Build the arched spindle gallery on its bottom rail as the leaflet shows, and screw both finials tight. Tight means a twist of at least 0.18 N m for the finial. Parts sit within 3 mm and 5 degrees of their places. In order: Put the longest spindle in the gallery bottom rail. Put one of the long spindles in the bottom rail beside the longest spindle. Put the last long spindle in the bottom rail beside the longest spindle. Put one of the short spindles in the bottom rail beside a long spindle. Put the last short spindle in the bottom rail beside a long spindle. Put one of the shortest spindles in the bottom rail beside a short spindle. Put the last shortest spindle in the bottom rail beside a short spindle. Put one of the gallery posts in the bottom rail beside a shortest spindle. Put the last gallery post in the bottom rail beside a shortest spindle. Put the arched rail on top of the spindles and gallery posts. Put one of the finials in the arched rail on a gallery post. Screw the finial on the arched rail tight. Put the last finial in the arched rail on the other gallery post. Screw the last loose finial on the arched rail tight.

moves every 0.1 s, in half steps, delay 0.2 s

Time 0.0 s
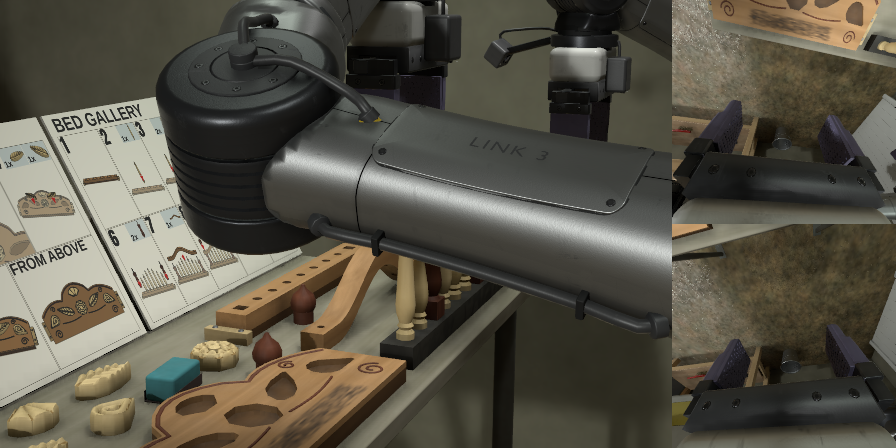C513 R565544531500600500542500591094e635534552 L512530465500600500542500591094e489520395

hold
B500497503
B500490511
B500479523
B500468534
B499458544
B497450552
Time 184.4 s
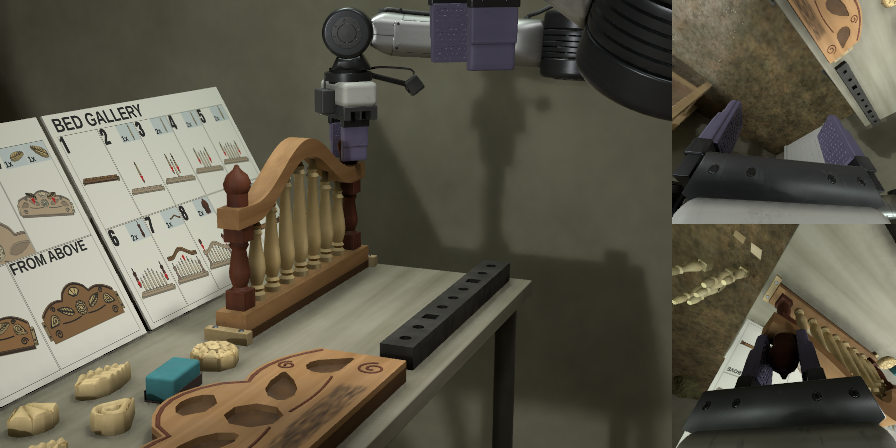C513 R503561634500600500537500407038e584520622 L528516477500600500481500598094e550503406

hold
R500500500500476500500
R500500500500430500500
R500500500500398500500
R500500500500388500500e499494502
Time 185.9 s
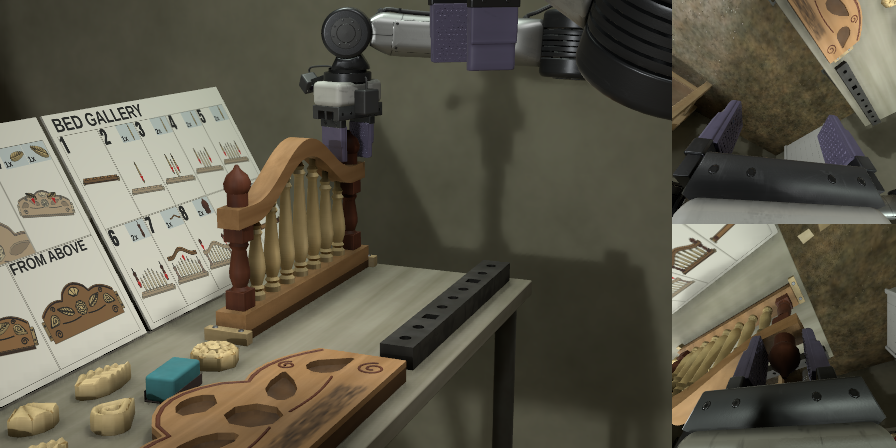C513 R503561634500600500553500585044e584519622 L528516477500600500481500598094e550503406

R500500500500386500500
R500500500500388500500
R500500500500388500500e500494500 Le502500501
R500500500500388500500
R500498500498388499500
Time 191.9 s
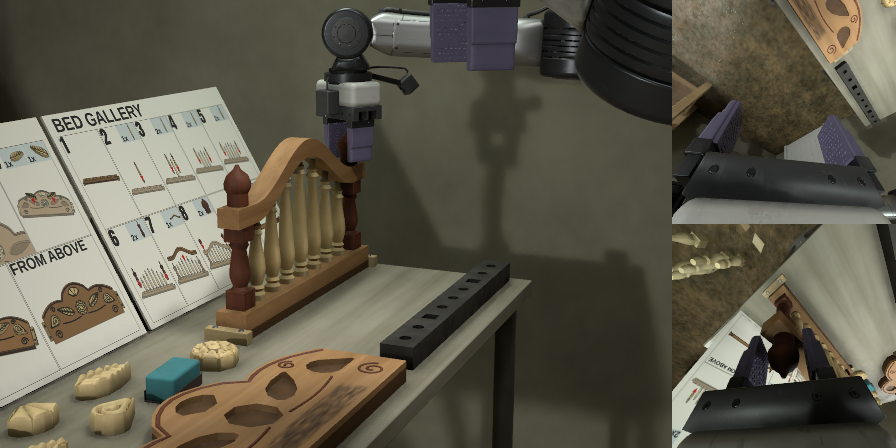C513 R503561634500600500558500418044e584519622 L528516477500600500481500598094e550504406

R503456499
R513438495500492500500
R528434489500484500500
R544450481500476500500
R554470475500468500500
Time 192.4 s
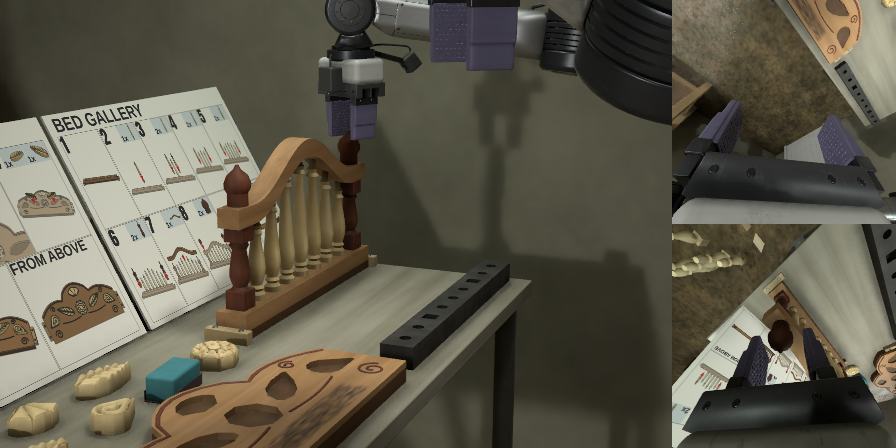C513 R506549633500600500562500422044e586517623 L528515477500600500481500598094e550504406

R559480475498466499500
R559482475498466499500
R560482473500466500500e555486515
R560482473500466500500
R554482475498468499500
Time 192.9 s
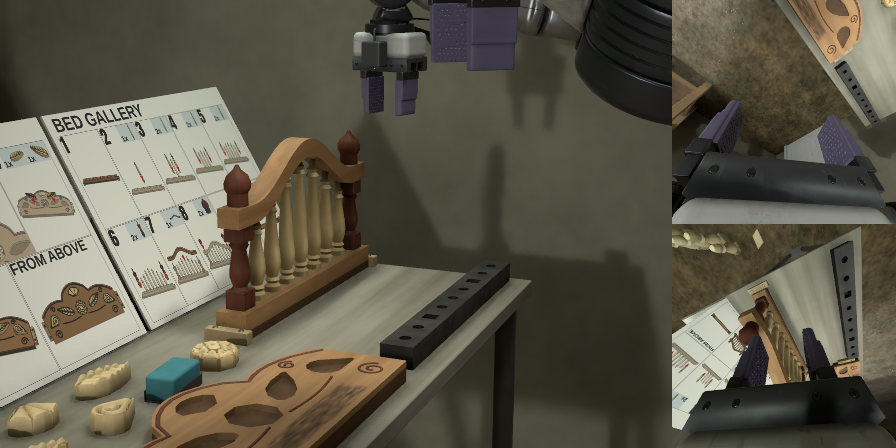C513 R521542626499600501583501444044e601512627 L528516477500600500481500598094e550504406

R548484479499470497500
R536488484498478499500
R525492490498486499500
R512498494
R504500497500498500500
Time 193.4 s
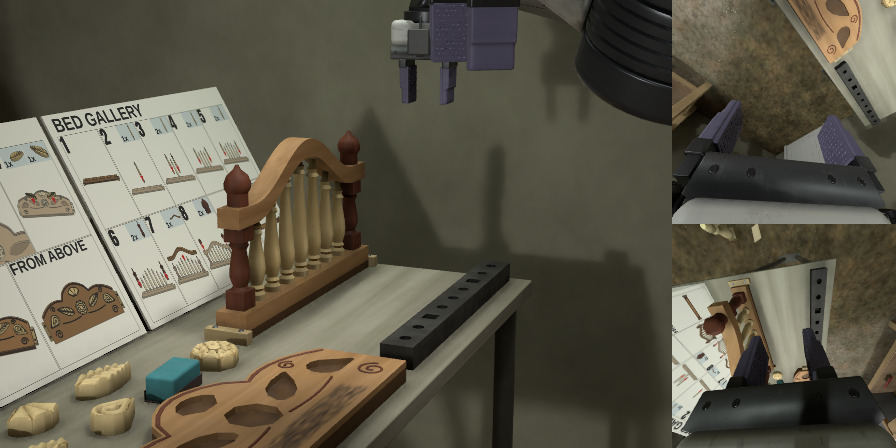C513 R532539621500600500593500464044e612510629 L528516477500600500481500598094e550504406

hold
R500500500
hold
hold
hold
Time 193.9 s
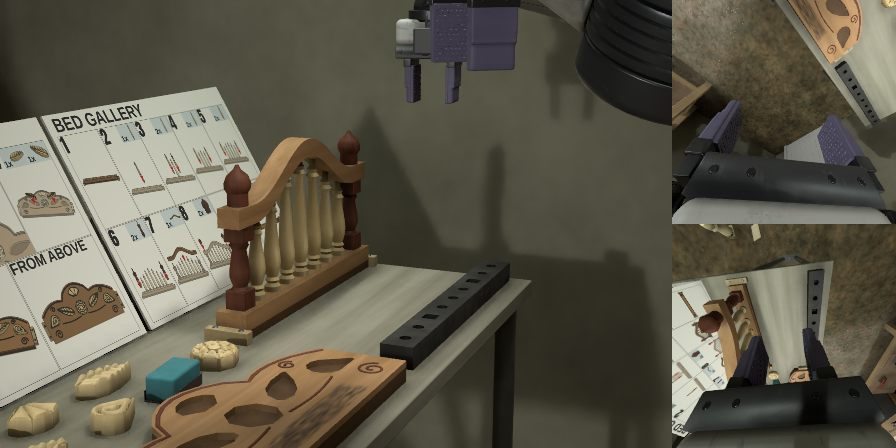C513 R533539620500600500594500465044e612509629 L528516477500600500481500598094e550504406

hold
hold
hold
hold
hold
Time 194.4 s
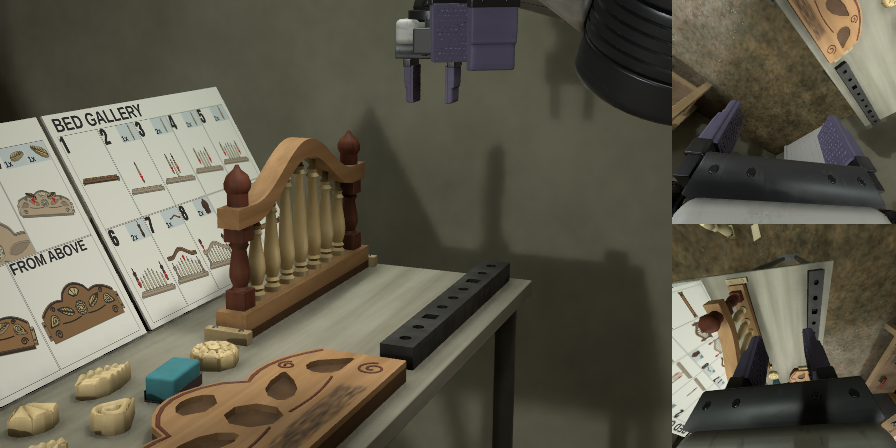C513 R533539620500600500594500465044e612509629 L528516477500600500481500598094e550504406

done
